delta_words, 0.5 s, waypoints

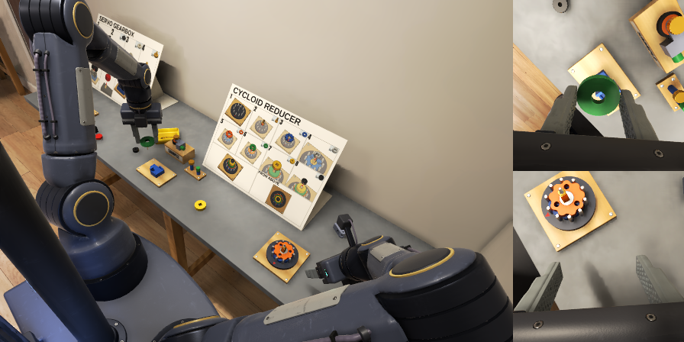R 221 706 409, -20 88 43, 91 0 42, 79. L -298 681 823, 0 100 1, 99 0 15, 45. Base. Camera 809, 5 70 72, 100 -8 0

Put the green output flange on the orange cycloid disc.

R right 0 L right 153 down 1 near 122 cw 17 close 10 B500500500
